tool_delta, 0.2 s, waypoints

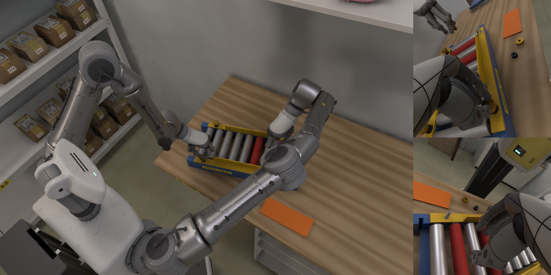R 169 946 629, 0 100 0, -83 0 -56, 36, tips 14 24 134, 25 77 135, 7 76 135, -11 43 71. L -140 999 637, 1 100 0, -100 1 9, 8, tips 17 -37 132, 26 -60 134, 5 -62 134, -11 -47 60. Base. Camera 1103, -10 80 59, 99 12 0

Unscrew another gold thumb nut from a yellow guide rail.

R499500500500500500501t500499500i500500500m500499500r500500499 L502504511498500500492t501479492i497512495m500512494r500501500 B500500500
